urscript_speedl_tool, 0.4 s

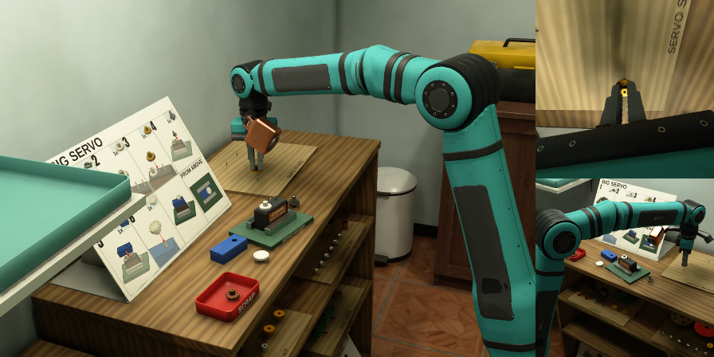R -56 632 1455, 0 100 0, 99 0 -13, 9. Camera 688, -2 42 91, 100 4 0

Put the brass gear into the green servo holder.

speedl(in_tool([-0.136, 0.040, -0.043, 0.01, 0.01, 0.38]), a=5)
rq_move(254)
